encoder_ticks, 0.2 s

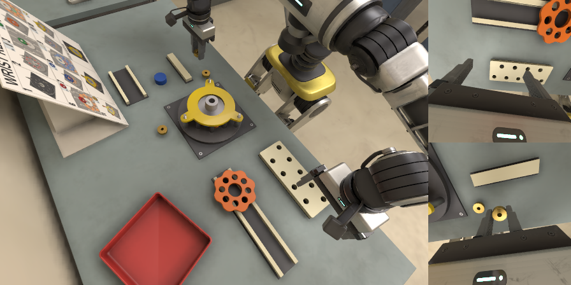R joints 97 52 -103 138 -93 82 -103, 286 -161 63, 0 0 -100, 16 -99 0, 28. L joints -34 70 51 125 -95 112 -160, 269 435 116, 0 0 -100, 0 -100 0, 110. Torso joints 364. Base. Camera 547 384 566, -27 -37 -89, -89 45 8
3146,2635,872,3622,986,2978,880,28,1663,2841,2631,3469,962,3324,226,110,364,0,0,2048

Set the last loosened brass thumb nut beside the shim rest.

3097,2632,840,3613,913,2951,907,0,1663,2840,2631,3469,962,3324,226,110,364,0,0,2048
